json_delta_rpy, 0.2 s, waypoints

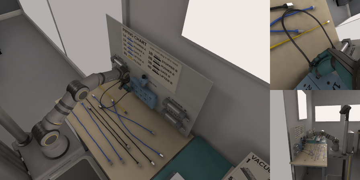R 631 50 75, 30 -45 -84, 1 88 -47, 7, tips 13 29 104, 17 49 106, 3 48 105. Base. Camera 106 -616 1058, 43 49 -75, 76 -65 1

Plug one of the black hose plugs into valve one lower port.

{"arm": {"position": {"x": 1.3, "y": 0.3, "z": -1.5}, "grip": 0.00, "thumb": {"thumb_x": 1.0, "thumb_y": 23.0, "thumb_z": -9.0}, "index": {"index_x": -0.4, "index_y": -14.1, "index_z": -5.6}, "middle": {"middle_x": 1.0, "middle_y": -9.0, "middle_z": -5.0}}, "base": {"forward": 0.1, "left": -0.1, "turn_left": 0.0}}
